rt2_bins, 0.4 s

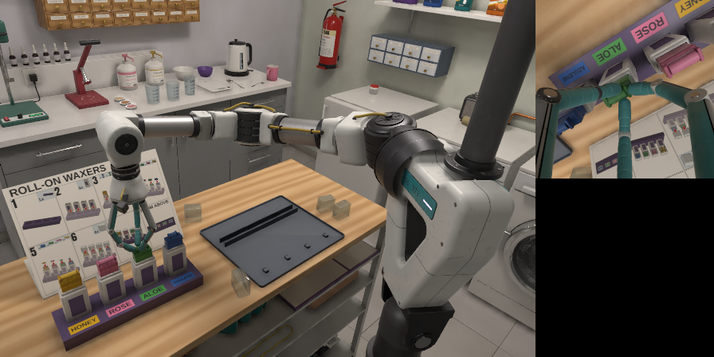R 594 -267 170, -1 0 -100, 89 -47 -1, 10, tips 0 -11 200, 10 6 199, -10 6 199. Base. Camera 395 517 811, -13 -86 -49, -99 11 6

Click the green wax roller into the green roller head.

0 128 128 126 128 128 128 240 128 128 128 128 128 128 128 128 128 128 128 128
